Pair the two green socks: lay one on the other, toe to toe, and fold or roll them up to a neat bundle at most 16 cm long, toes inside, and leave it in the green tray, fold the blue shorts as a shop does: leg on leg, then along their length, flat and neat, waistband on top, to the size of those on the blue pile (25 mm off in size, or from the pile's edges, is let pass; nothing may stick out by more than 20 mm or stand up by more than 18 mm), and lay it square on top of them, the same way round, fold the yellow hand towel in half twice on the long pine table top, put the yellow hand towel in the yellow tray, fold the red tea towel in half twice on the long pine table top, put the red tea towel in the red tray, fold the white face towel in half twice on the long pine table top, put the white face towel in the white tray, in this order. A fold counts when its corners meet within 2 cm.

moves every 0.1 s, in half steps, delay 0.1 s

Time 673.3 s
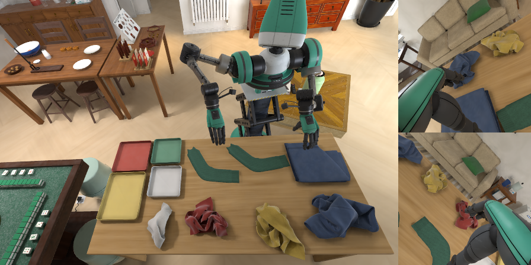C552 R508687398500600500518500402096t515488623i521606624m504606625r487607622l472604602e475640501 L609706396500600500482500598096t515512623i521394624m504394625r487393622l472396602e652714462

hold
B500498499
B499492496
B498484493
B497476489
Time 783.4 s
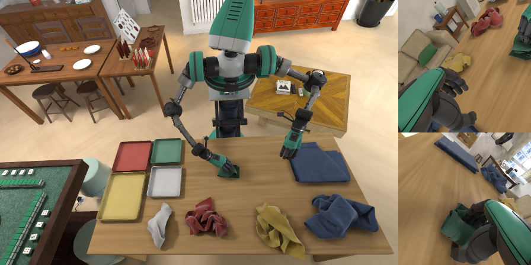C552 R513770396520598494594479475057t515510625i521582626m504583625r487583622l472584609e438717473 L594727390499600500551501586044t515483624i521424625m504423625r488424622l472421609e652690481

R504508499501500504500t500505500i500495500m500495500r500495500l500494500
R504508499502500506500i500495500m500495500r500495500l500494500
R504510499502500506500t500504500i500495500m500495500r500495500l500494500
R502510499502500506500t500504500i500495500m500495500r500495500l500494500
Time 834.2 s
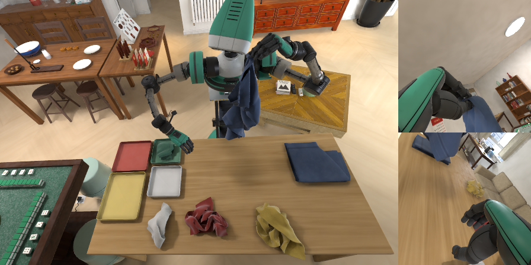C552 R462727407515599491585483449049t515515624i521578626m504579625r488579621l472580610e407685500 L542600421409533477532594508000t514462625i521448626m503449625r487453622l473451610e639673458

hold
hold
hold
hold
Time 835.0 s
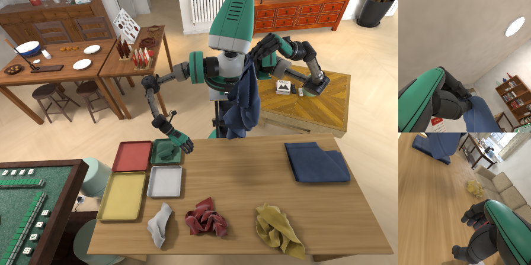C552 R462727407515599491585483449049t515515624i521578626m504579625r488579621l472580610e407685500 L542600421409533477532594508000t514462625i521448626m503449625r487453622l473451610e639673458

hold
hold
hold
hold
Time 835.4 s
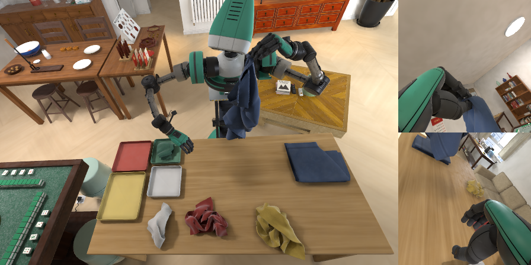C552 R462727407515599491585483449049t515515624i521578626m504579625r488579621l472580610e407685500 L542600421409533477532594508000t514462625i521448626m503449625r487453622l473451610e639673458

hold
L501504502
L501514502501500497500
L501528502500500496500
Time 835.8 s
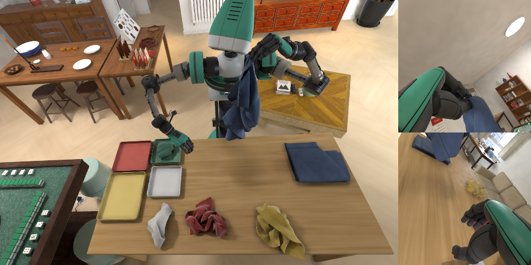C552 R462727407515599491585483449049t515515624i521578626m504579625r488579621l472580610e407685500 L542601421409533477532594508000t514462625i521448626m503449625r487453622l473451610e640673458

L501540502500500496500
L500554500502500495500
L500562500502500493500
L498564501502502493500e515528522
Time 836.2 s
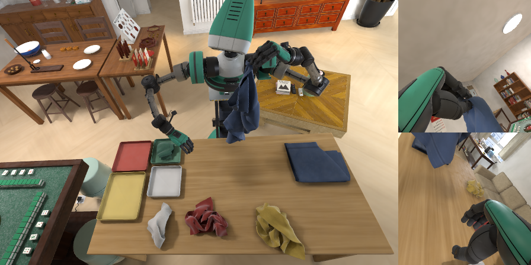C552 R462727407515598491585483449049t515515624i521578626m504579625r488579621l472580610e407685500 L542609421410537477536593509000t514462625i521448626m503449625r487453622l473451610e642678461

L498562501502502493500
L500560496504500492500
L500556489504500492500
L499554479502500493500
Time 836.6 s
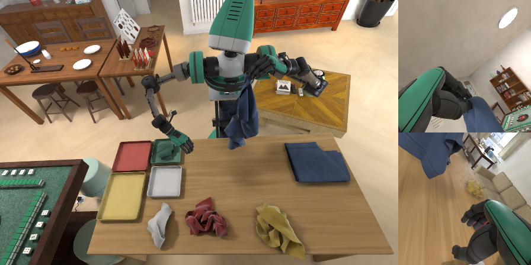C552 R462727407515598491585483449049t515515624i521578626m504579625r488579621l472580610e407685500 L542623421412542478540591510000t514462625i521448626m503449625r487453622l473451610e645684465

L498552467502498493500
L500550455502496493500
L501550451502496493500
L499548445502496493500e488512490
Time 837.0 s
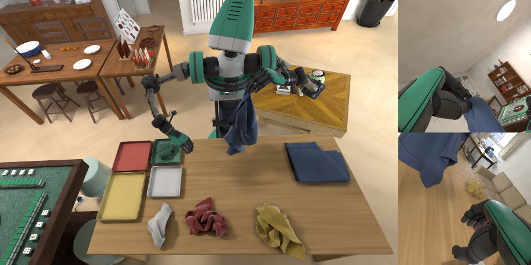C552 R462727407515599491585483449049t515515624i521578626m504579625r488579621l472580610e407685500 L542635414414546477545589512000t514462625i521448626m503449625r487453622l473451610e643689466

L498546443502496493500
L499544445502496493500
L499546447502496493500
L501546451501496491500
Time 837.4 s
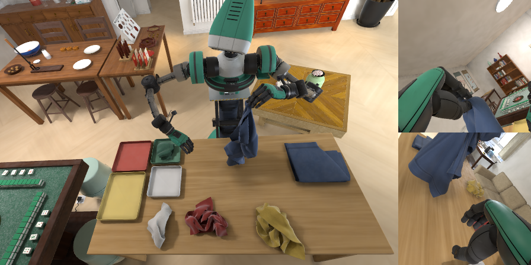C552 R462727407515599491585483449049t515515624i521578626m504579625r488579621l472580610e407685500 L542646402417551475549586515000t514462625i521448626m503449625r487453622l473451610e640692463

L501544451501496491500m502511495
L498542449504496492500
L497542448504496492500
L497540448504494492500m501511494e484498485
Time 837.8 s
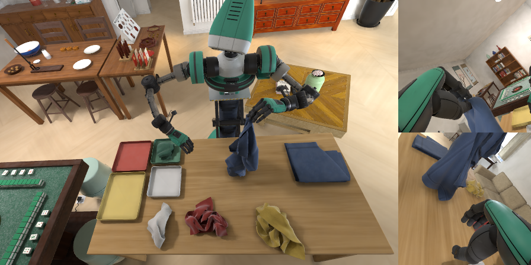C552 R462727407515599491585483449049t515515624i521578626m504579625r488579621l472580610e407685500 L542656391421556474553583517000t514462625i521448626m504449626r487453622l473451610e636695460

L497540448504494492500e484496485
L497538448501494491500e480496482
L497540448501494491500
L499540447504494492500
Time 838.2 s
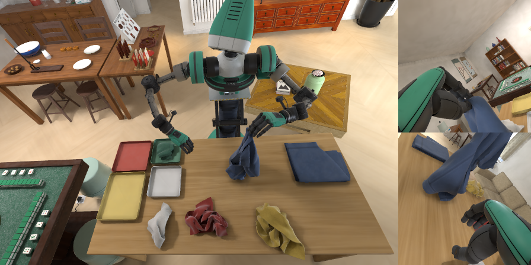C552 R462727407515599491585483449049t515515624i521578626m504579625r488579621l472580610e407685500 L541665379426561473557579521000t514462625i521448626m504449626r487453622l473451610e631695456

L498542449504494492500
L499542451503494490500
L500544455503494490500
L501546457503494490500
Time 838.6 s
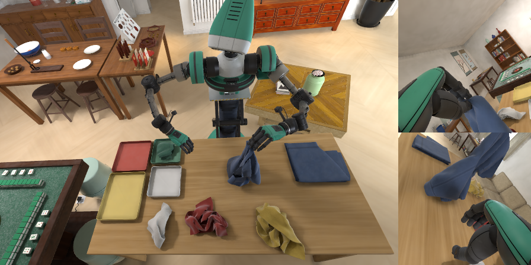C552 R462727407515599491585483449049t515515624i521578626m504579625r488579621l472580610e407685500 L541674368431566472561575525000t514462625i521448626m504449626r487453622l473451610e626695452

L500550460505494490500
L501552463505492490500
L503554467503492490500e489500493
L503556469503492490500e489500493
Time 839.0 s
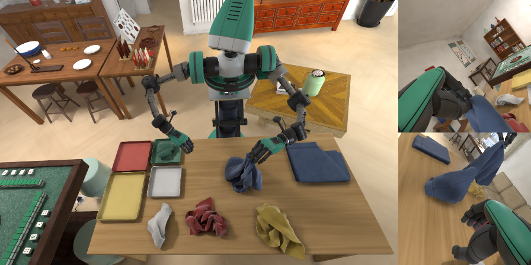C552 R462727407515599491585483449049t515515624i521578626m504579625r488579621l472580610e407685500 L541685359437572471565569530000t514462625i521448626m504449626r487453622l473451610e621695450

L502558471505492492500e487502494
L502552476505492492500
L502542482504494492500
L500528489502496495500
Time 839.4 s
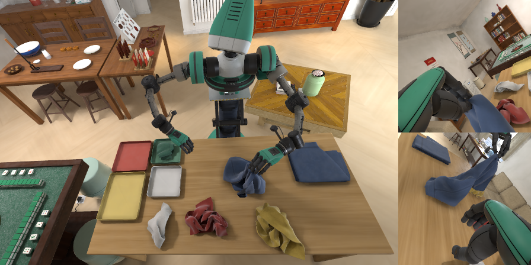C552 R462727407515599491585483449049t515515624i521578626m504579625r488579621l472580610e407685500 L542698353443577470568564536000t514462625i521448626m504449626r487453622l473451610e618695448

L502518495
L501508497499498498500
hold
hold
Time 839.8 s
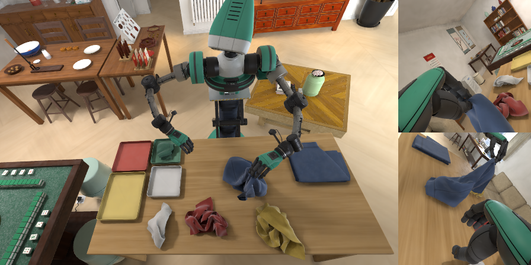C552 R462727407515599491585483449049t515515624i521578626m504579625r488579621l472580610e407685500 L542703351446578470569562538000t514462625i521448626m504449626r487453622l473451610e617696448

hold
hold
L503498501
L507504502502498499500
L511510500
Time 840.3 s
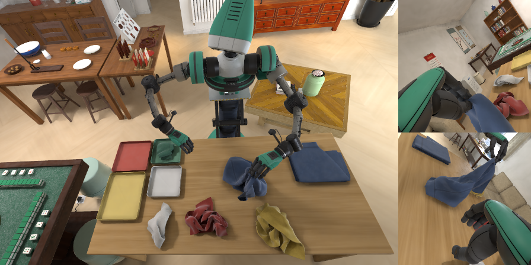C552 R462727407515599491585483449049t515515624i521578626m504579625r488579621l472580610e407685500 L542702351446579470569562538000t514462625i521448626m504449626r487453622l473451610e617696448

L520520501501496497500
L529528502502494495500
L537540503502490495500
L544548503502490495500
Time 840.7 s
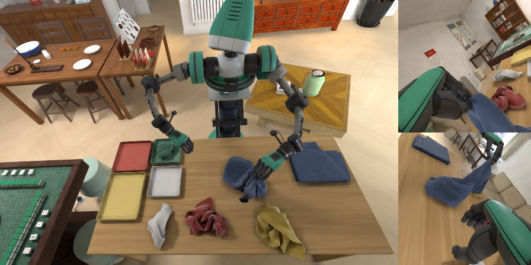C552 R462727407515598491585483449049t515515624i521578626m504579625r488579621l472580610e407685500 L547708351449580469569560542000t514462625i521448626m504449626r487453622l473451610e620697450

L548550503504488494500
L548548503504488494500
L548550503504488494500
L547550506504488494500
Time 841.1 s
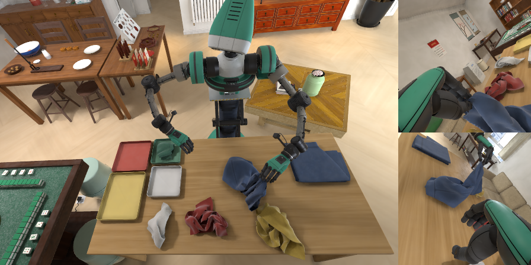C552 R462727407515598491585483449049t515515624i521578626m504579625r488579621l472580610e407685500 L557719352455583467567556549000t514462625i521448626m504449626r487453622l473451610e625700455

L548550508504488494500e525506523
L548550508505488496500e524504523
L547550506505488496500e520506520
L548552508504488494500
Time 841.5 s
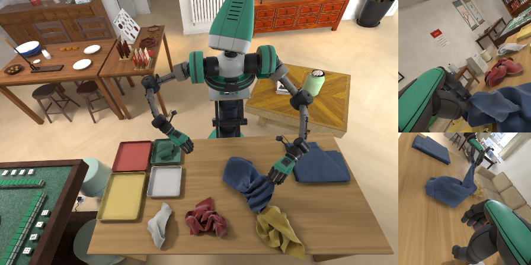C552 R462727407515598491585483449049t515515624i521578626m504579625r488579621l472580610e407685500 L568729353461586466564552557000t514462625i521448626m504449626r487453622l473451610e630702460

L547552506504488494500
L548550508505488496500
L550550507505488496500
L548548510503488497500
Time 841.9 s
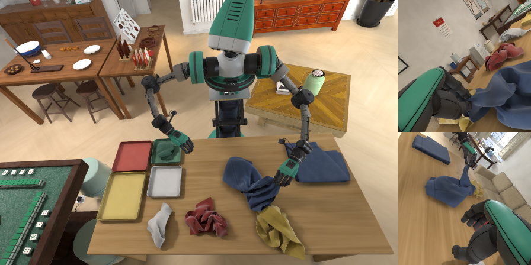C552 R462727407515598491585483449049t515515624i521578626m504579625r488579621l472580610e407685500 L578741354467588466560548564000t514462625i521448626m504449626r487453622l473451610e634704464

L547550510503488497500
L547548510505488496500
L541542508505490496500
L534534506503490497500
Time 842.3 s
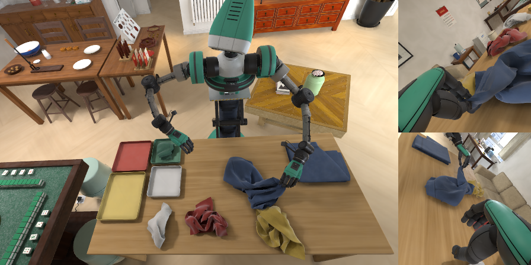C552 R462727407515598491585483449049t515515624i521578626m504579625r488579621l472580610e407685500 L588751356472590466555544571000t514462625i521448626m504449626r487453622l473451610e636707468

L525524504
L516514503501496497500
L507506502
hold
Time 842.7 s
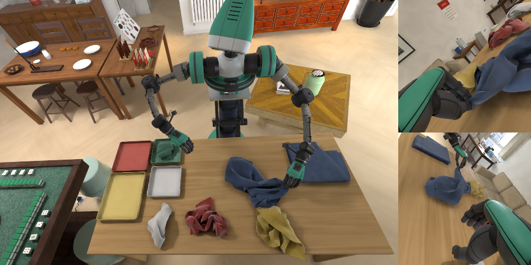C552 R462727407515599491585483449049t515515624i521578626m504579625r488579621l472580610e407685500 L593756357475591466553542573000t514462625i521448626m504449626r487453622l473451610e637708470

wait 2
Lt506463481i497522490
Lt504475489i499511495m501502497r499493501l498494501
Lt502501498i500491500m500487500r499482501l497480501
Lt501519500i500478501m500474501r499473501l499472500
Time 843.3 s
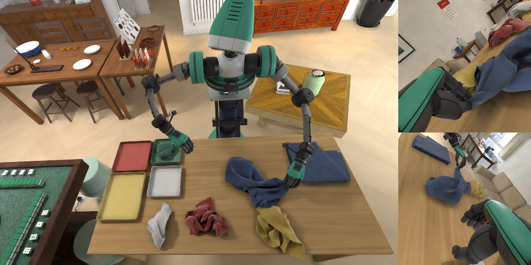C552 R462727407515599491585483449049t515515624i521578626m504579625r488579621l472580610e407685500 L593756357475591466553542573000t514462625i522449626m504448626r487452622l473450610e637708470

Lt502524500i499474499m500478500r500480500l500481499
Lt501524500i499478498m500485499r501490499l502488499
Lt500510500i499491499r501494499l502494499
Lt500502500m500499500
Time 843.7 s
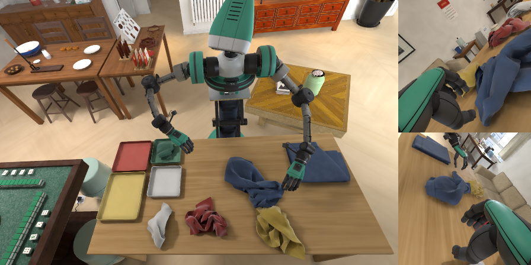C552 R462727407515599491585483449049t515515624i521578626m504579625r488579621l472580610e407685500 L593756357475591466553542573043t515482624i521424626m504424626r487427622l471425610e637708470

Lt500498500i500502500
hold
hold
hold
L503490501
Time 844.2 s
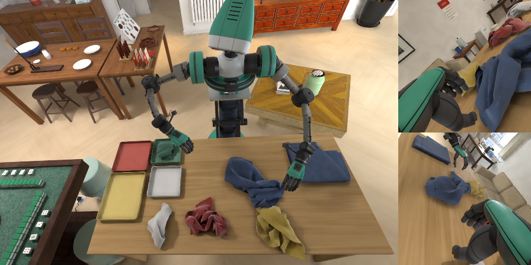C552 R462727407515599491585483449049t515515624i521578626m504579625r488579621l472580610e407685500 L593756357475591466553542573045t515483624i521423625m504423626r487423622l473420609e637708470

L503476503502500499500e515480499
L506452504504500499500
L510432509507500495500
L511420517509500495500
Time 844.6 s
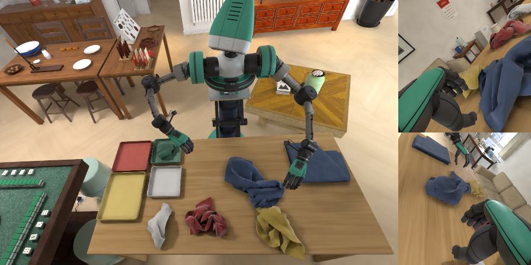C552 R462727407515599491585483449049t515515624i521578626m504579625r488579621l472580610e407685500 L594749358476591467554540574045t515483624i521423625m504423626r487423622l473420609e640704470

L509420524509500495500
L503442531
L496466536503500497500
L491484544504500499500
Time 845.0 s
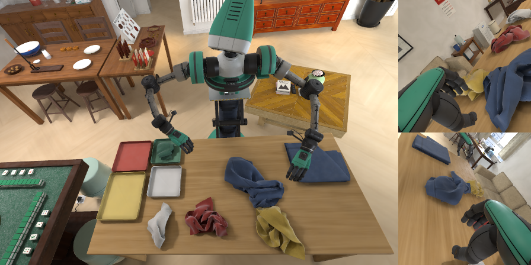C552 R462727407515598491585483449049t515515624i521578626m504579625r488579621l472580610e407685500 L596735363480594471555535576045t515483624i521423625m504423626r487423622l473420609e646695473

L490490553504500499500
L490494564504502499500
L486494571
L484496583502500499500
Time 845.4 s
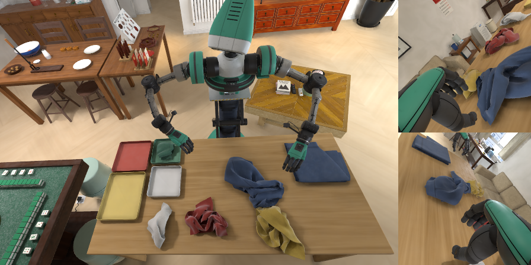C552 R462727407515598491585483449049t515515624i521578626m504579625r488579621l472580610e407685500 L594733375481594473555533577045t515483624i521423625m504423626r487423622l473420609e652691480

L483496592502500499500
L480496601
L477496605
L479498599
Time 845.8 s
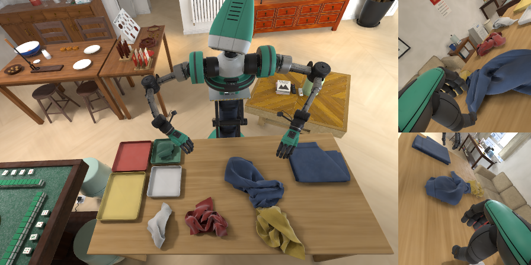C552 R462727407515598491585483449049t515515624i521578626m504579625r488579621l472580610e407685500 L590732396482595473555532577045t515483624i521423625m504423626r487423622l473420609e659682493

L483500585
L486500561
L491500538
R500500500 L496500517502500499500
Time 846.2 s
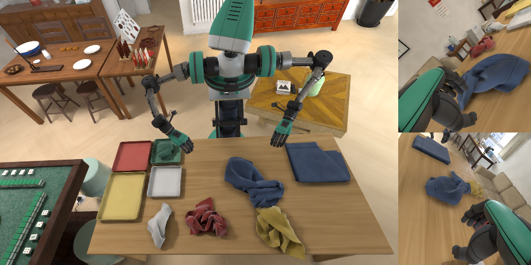C552 R462727407515598491585483449049t515515624i521578626m504579625r488579621l472580610e407685500 L587732412482595474555532577045t515483624i521423625m504423626r487423622l473420609e662671504

hold
L500500500
hold
L500500500t500497500i500502500m500504499r500503500l500502500
